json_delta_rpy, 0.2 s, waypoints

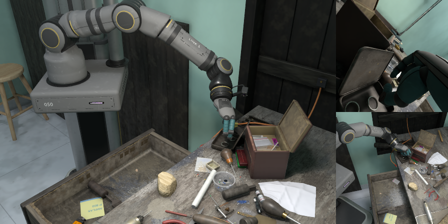R 361 512 41, 37 -1 -93, 93 -4 37, 7, tips 14 24 91, 15 52 91, 5 37 62. Camera 1094 343 578, -86 0 -52, 2 100 -3

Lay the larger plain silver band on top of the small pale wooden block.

{"arm": {"position": {"x": -12.1, "y": -0.9, "z": -3.6}, "rotation": {"roll": 0.3, "pitch": 4.5, "yaw": 0.0}, "grip": 0.05, "thumb": {"thumb_x": -0.1, "thumb_y": 2.2, "thumb_z": -2.0}, "index": {"index_x": 1.5, "index_y": -6.0, "index_z": -2.5}, "middle": {"middle_x": -0.8, "middle_y": 0.0, "middle_z": -0.7}}}
